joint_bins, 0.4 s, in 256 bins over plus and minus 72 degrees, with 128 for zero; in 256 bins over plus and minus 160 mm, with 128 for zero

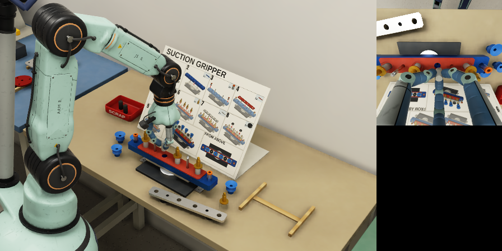R joints 1 -6 126 1 50 -77, 313 -4 959, -1 1 -100, 24 97 0, 10, tips 0 -14 145, 11 7 145, -10 6 146. Torso joints 191. Base. Camera -428 -1112 1966, 49 65 -58, 81 -59 2

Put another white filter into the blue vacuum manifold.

130 129 129 129 126 125 0 128 128 128 128 128 128 128 128 128 128 128 128 128
